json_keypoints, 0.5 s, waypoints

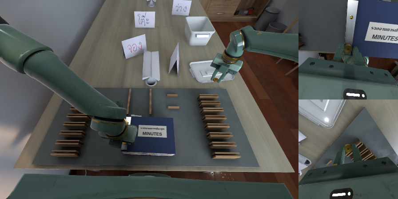R 593 -326 879, 0 0 -100, -53 -85 0, 23. L 275 103 858, 1 0 -100, -15 -99 0, 30. Base. Head 2 56. Camera 144 2 1342, 56 2 -83, 3 -100 0
{"right": {"points": [592.9, -326.3, 999.3, 604.1, -307.7, 879.3, 581.2, -344.3, 879.2]}, "left": {"points": [273.7, 104.0, 977.9, 271.2, 78.9, 857.9, 278.4, 128.0, 857.8]}, "base": [0.0, 0.0, 0.000], "head": [0.032, 0.980]}

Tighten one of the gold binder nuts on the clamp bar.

{"right": {"points": [592.9, -326.5, 999.2, 598.0, -317.6, 879.3, 587.4, -334.6, 879.2]}, "left": {"points": [273.8, 104.2, 977.5, 294.3, 88.0, 857.7, 255.3, 118.7, 857.2]}, "base": [0.0, 0.1, 0.000]}
